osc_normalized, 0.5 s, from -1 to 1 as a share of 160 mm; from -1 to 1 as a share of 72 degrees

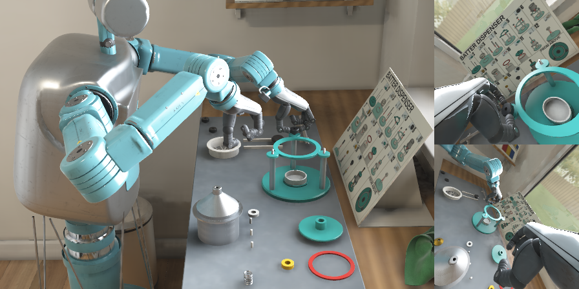R 450 -291 273, 0 0 -100, 77 64 0, 13, tips 17 27 106, 17 67 108, 6 43 74. L 596 63 130, 0 -1 -100, -98 -20 1, 13, tips 17 -27 106, 18 -66 107, 6 -44 74. Base. Camera 437 -1473 865, -3 89 -45, 100 2 -3

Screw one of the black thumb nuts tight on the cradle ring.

[0.000, 0.000, 0.000, 0.000, 0.000, 0.000, 0.72, 0.000, 0.000, 0.000, 0.000, 0.000, 0.000, 0.000, 0.000, 0.000, 0.016, -0.009, 0.000, -0.002, -0.003, -0.436, 0.82, -0.004, -0.005, -0.008, 0.004, 0.024, -0.009, 0.000, 0.000, -0.020, 0.000, 0.000, 0.000]
